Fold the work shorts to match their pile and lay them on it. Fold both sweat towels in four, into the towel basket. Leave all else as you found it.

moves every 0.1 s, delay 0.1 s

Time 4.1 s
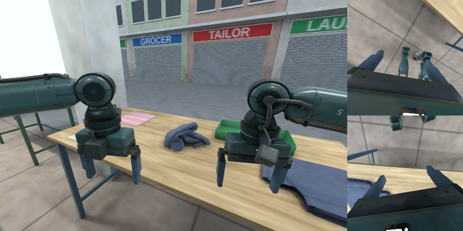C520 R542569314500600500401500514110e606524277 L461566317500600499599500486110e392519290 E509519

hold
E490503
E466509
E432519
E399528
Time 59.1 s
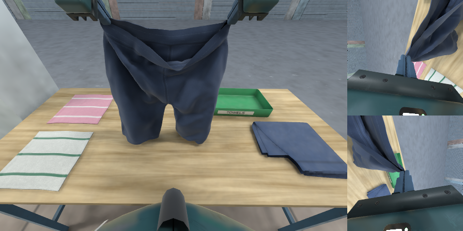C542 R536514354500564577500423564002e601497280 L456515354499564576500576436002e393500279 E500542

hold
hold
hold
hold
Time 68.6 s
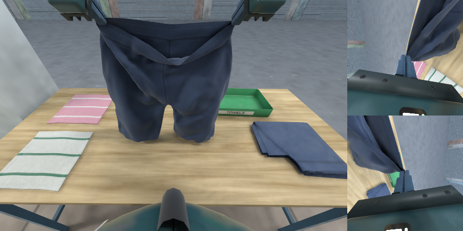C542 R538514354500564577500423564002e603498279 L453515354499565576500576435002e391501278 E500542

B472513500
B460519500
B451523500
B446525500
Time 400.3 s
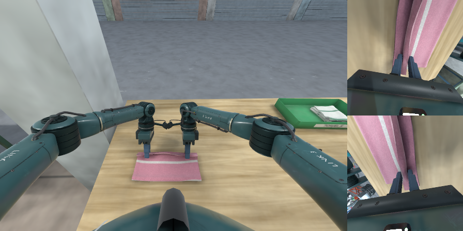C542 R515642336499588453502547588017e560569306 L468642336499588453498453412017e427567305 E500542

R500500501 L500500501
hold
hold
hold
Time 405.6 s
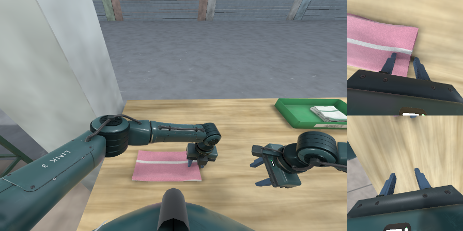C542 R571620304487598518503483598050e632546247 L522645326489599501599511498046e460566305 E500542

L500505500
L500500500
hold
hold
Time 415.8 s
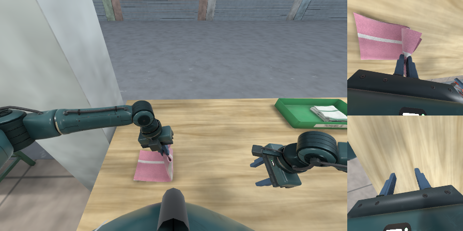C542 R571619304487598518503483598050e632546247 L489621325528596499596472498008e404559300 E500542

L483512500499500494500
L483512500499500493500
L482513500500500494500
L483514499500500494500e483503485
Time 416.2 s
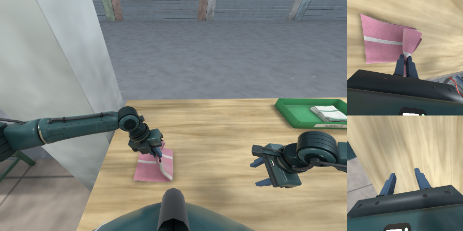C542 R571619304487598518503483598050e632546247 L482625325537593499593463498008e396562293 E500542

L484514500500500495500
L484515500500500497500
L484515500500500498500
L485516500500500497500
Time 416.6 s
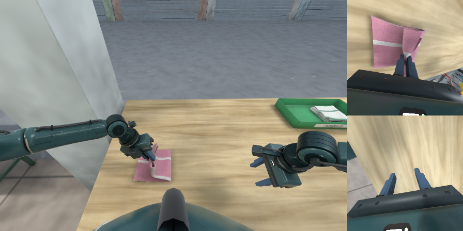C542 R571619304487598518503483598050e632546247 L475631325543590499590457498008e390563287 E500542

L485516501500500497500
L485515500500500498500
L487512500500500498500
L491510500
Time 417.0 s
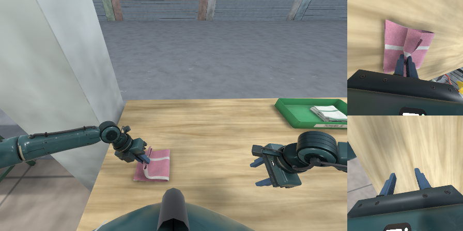C542 R571619304487598518503483598050e632546247 L469638325546589499589454498008e387566283 E500542

L496505501
hold
L500500500
hold
L499500500500500500497
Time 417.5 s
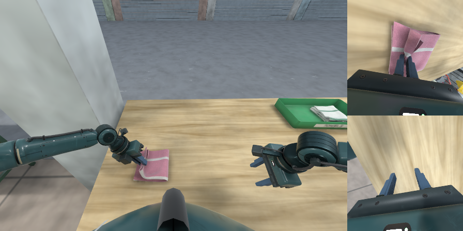C542 R571619304487598518503483598050e632546247 L466640325547588499588453498008e386567281 E500542

L498499500500499500505
L497499500500499500510
L497499500
L498500500500500500497
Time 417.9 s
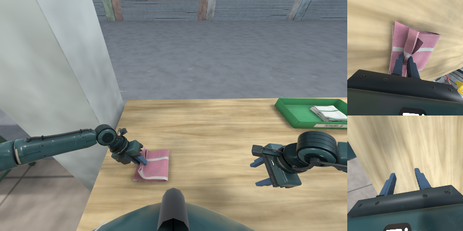C542 R571619304487598518503483598050e632546247 L465640325547588499588453499017e386566281 E500542

L498500500
L498500500500500500505
L498500500
L499500500500500500510
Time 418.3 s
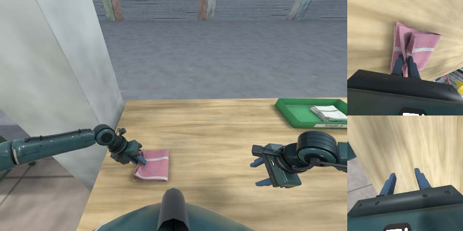C542 R571619304487598518503483598050e632546247 L464640325547588499588453499014e385566280 E500542

L499500500
L499500500
L499500500
hold
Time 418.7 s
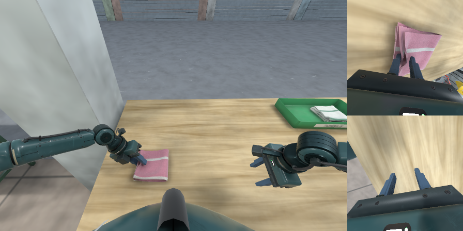C542 R571619304487598518503483598050e632546247 L464640325547588499588453499024e385566280 E500542

hold
L496500500
L491499500500500500503
L485499500
L482499501501501500500
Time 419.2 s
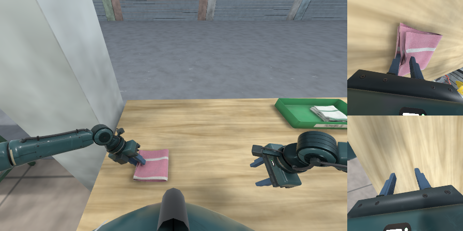C542 R571619304487598518503483598050e632546247 L462640325547588499588453499027e384566279 E500542

L481497501
L482495501
L485491500500500503500
L486488500500500507503
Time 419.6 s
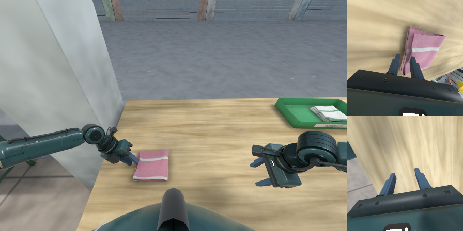C542 R571619304487598518503483598050e632546247 L455639325547588500588453498027e380564275 E500542

L489485500500500509500
L490484499500500508500
L492482498500500507500e497487501
L493481497500500507500e497486501
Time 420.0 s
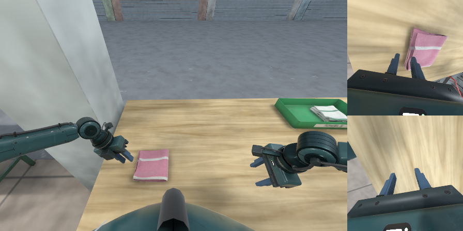C542 R571619304487598518503483598050e632546247 L449633325537593500593463498030e379560275 E500542

L494481496500500507500
L494483496500500507500
L495486497500500505500
L496489498500500504500
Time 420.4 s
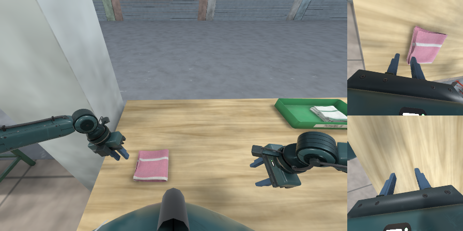C542 R571620304487598518503483598050e632546247 L447625324528596500596472498030e377555275 E500542

L498494498
hold
hold
hold
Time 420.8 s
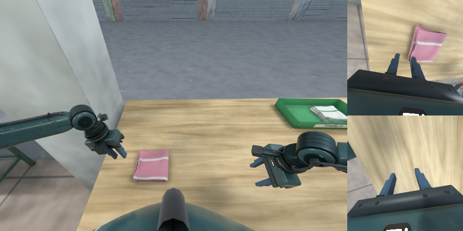C542 R571620304487598518503483598050e632546247 L446622323524597500597476498030e377554275 E500542

R493500500 L498500499501503500500
R486501501 L495500497502507501500
R477501501500500499500 L492499495503511501500
R472501502 L490499493504513501503
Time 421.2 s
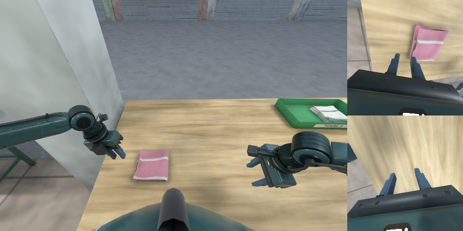C542 R567620305487598518503483598050e632547250 L444622322524597500597476491030e377553274 E500542

R468502502500500499500 L489498493505515501500
R468502501500500499500 L489499493505515501500
R468502501501500499500 L489498493505515501500
R468501502501500499500 L489498493505515501500
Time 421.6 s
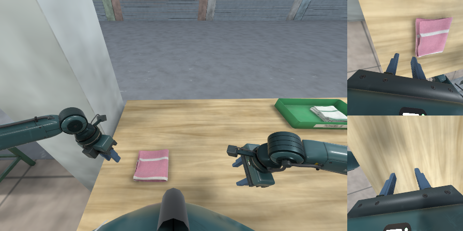C542 R554621305489598518503482598050e627552262 L440622319523597502593479469033e374552270 E500542

R468501502 L489498493505515501500
R468502502500500499500 L489499493505515502500
R468502502e475510532 L489499492505515502503
R469501502500500499500 L490499492504515501500
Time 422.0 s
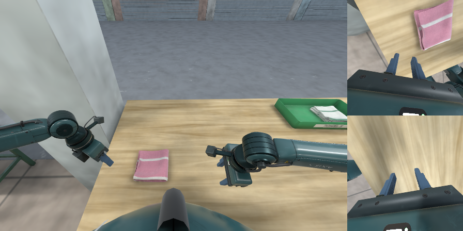C542 R540622306490598518503482598050e619559276 L435621316521598504584484448033e371551264 E500542

R469501503501500499500 L489498493504515501500
R468502502501500499503 L490498493505515501500
R468503502500500499500 L491499493505515502500
R467504502500500498500 L492499493505515503500
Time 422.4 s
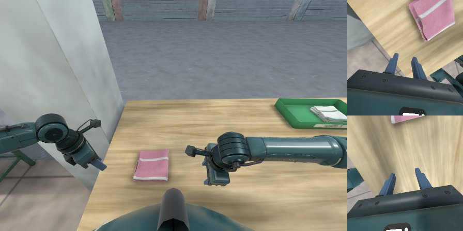C542 R526622307491598519503481598053e607563288 L431620313521598506570489429036e368549259 E500542

R467505503 L493499493505515503500
R466506503501500498500 L493499493505514503503
R466506503501500498500 L493499493504514503500
R465505503 L494500494504515503500
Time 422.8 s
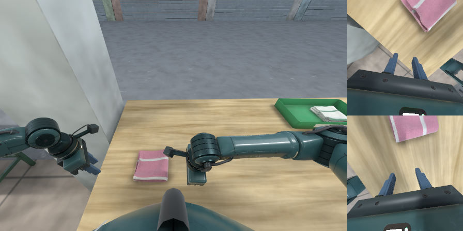C542 R512625309494598520502480598053e592568297 L428620310518598509554498416039e367548254 E500542

R466505503500500498500 L494500494505515503500
R466506503 L494499493505514504500
R465506503501500498500 L494499493505515504500
R466505504 L494499494505515503503
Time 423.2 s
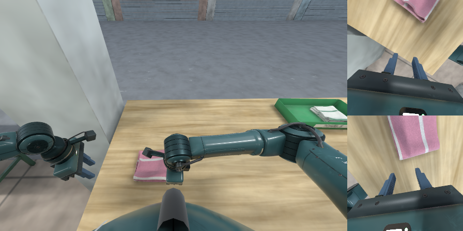C542 R497627310497598520502480598053e576571303 L425619307516598512534506406039e366546250 E500542

R466506504501501498500 L495499494505514503500
R466508504 L494499493505514503500
R467511503501500499500 L494499492504514503500
R470514503 L494499492503512502500
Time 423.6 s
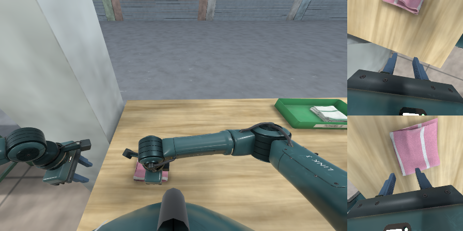C542 R483630312500598520502480598053e559573304 L423619304515598516512514402042e365545245 E500542

R476516503 L496500493502510502500
R483514502 L497500494502507501500
R491508501
L499500499
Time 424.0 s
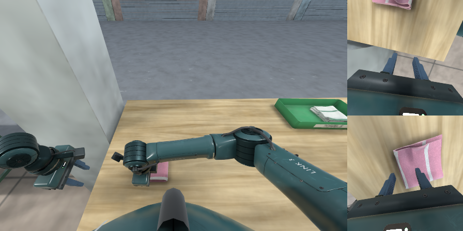C542 R474636313501598521502479598053e549575303 L421619301515597517499517402042e364543241 E500542

hold
hold
R501502501
R501504501
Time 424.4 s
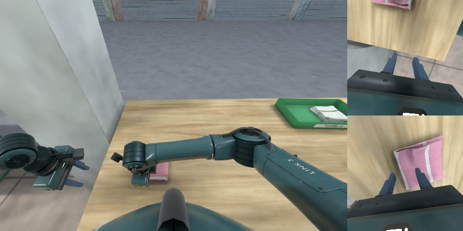C542 R474636313500598521502479598053e548576303 L421619301515597517499517402042e364543240 E500542

R501505501
R501505501
R501506502
R501506502
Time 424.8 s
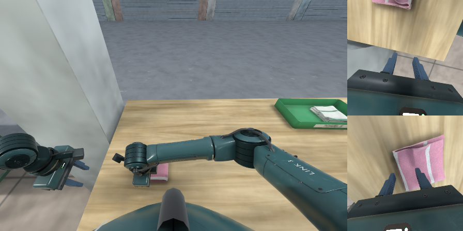C542 R474639313500598521502479598053e548576303 L421619301515597517499517402042e364543240 E500542

R501505502
R501505501
R501506501
R501506500
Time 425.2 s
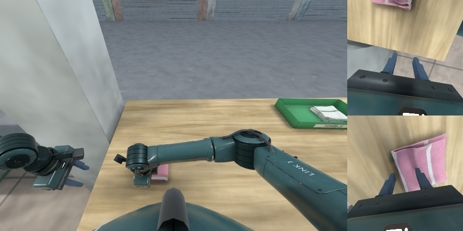C542 R475641314500598521502479598053e549577302 L421619301515597517499517402042e364543240 E500542

R500505500
R500506500
R500506500
R500506500
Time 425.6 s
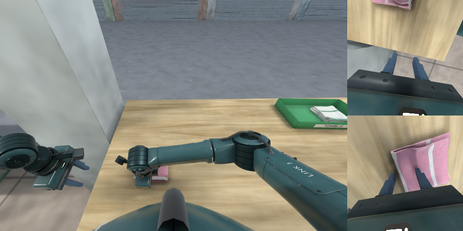C542 R475644314500598521502479598053e549578302 L421619301515597517499517402042e364543240 E500542

R500506500499500500500
R500506500
R500500500500500500500
R500500500500500500503
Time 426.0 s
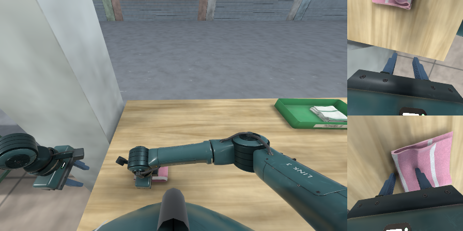C542 R475645314500598520502480598053e548579301 L421619301515597517499518402042e364543240 E500542

hold
hold
hold
hold
R499501501500500500495
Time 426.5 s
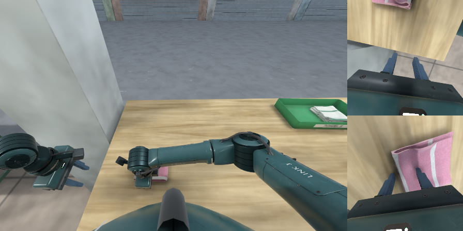C542 R475645314500598520502480598056e548579301 L421619301515597517499517402042e364543240 E500542

R499502501501500500490
R499502501
R500501501500500500496
hold
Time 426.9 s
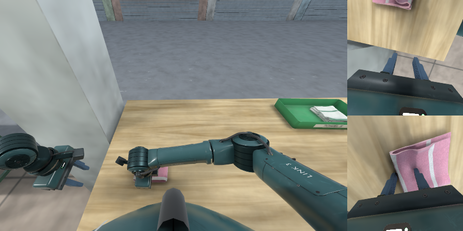C542 R475645314500598522502478598043e548579301 L421619301515597517499517402042e364543240 E500542

R500501501499500500495
R500502502
R500502502499500500496
hold
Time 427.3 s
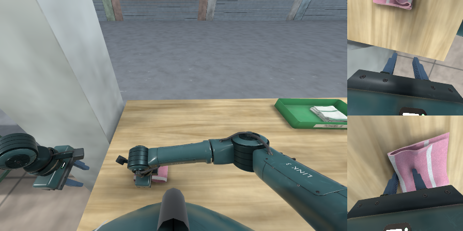C542 R475645315500598521502479598034e548578301 L421619301515597517499517402042e364543240 E500542

R500502501500500500495
R500502502
R500502502499500500496
R500502502
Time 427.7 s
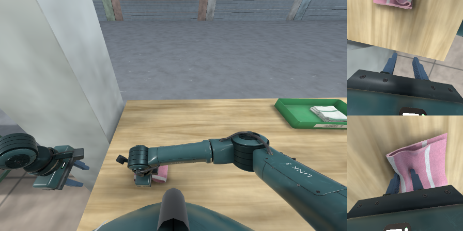C542 R475645316500598522502478598026e548578302 L421619301515597517499517402042e364543240 E500542

R500503501499500500495
R500503502
hold
hold
R500503501500500500495
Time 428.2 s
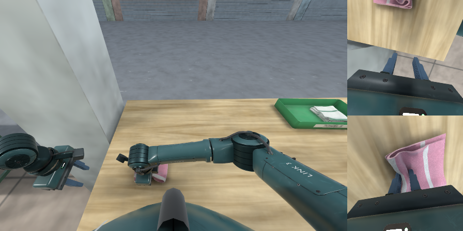C542 R474645317500598521502479598021e548578302 L421619301515597517499517402042e364543240 E500542

hold
hold
hold
R500503500499500500494
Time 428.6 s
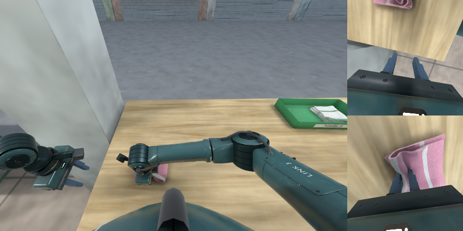C542 R474645317500598522502478598018e548578302 L421619301515597517499517402042e364543240 E500542

hold
hold
hold
R500504499499500499493
hold
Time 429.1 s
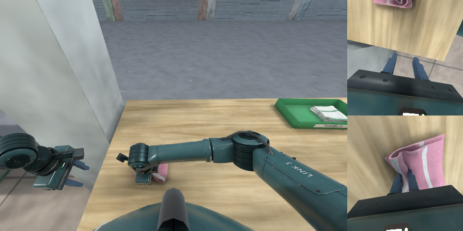C542 R474645317500598521502479598015e548578302 L421619301515597517499517402042e364543240 E500542

hold
R501504500
R501504500500500500493
hold
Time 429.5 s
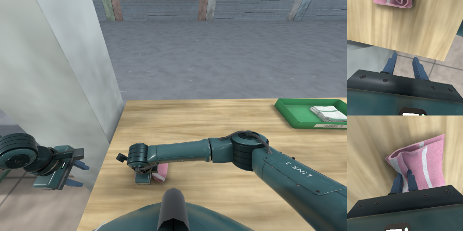C542 R474645317501598521502479598013e547578302 L421619301515597517499517402042e364543240 E500542

R501505499500500500494
R501504499499500500494
R501504500499500500494
hold
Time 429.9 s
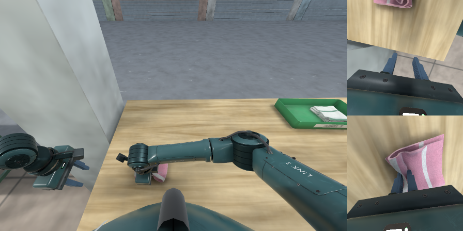C542 R474644317500598522502478598012e548578302 L421619301515597517499517402042e364543240 E500542

hold
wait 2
R501502500
R501498500
R501493501
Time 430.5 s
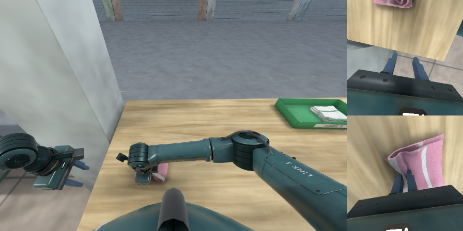C542 R474644317500598521502479598012e548578302 L421619301515597517499517402042e364543240 E500542

R501488502
R501485505502499500500
R501484506503499500500
R500485506504500499500
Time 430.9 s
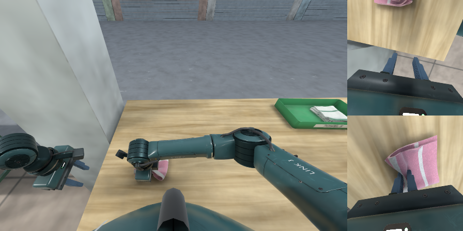C542 R475640318500598522502478598011e549575303 L421619301515597517499517402042e364543240 E500542

R500485507504501499500
R500485507505500500500
R500485507504500500500
R500488506504500500500
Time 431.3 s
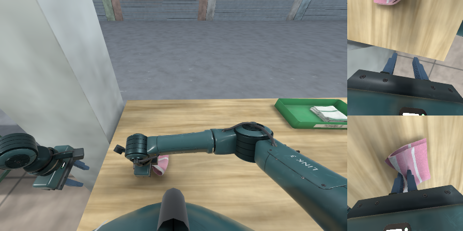C542 R475633321501596527502473596011e549572305 L421619301515597517499517402042e364543240 E500542

R500492504
R500496502
R500498501501500500500
hold
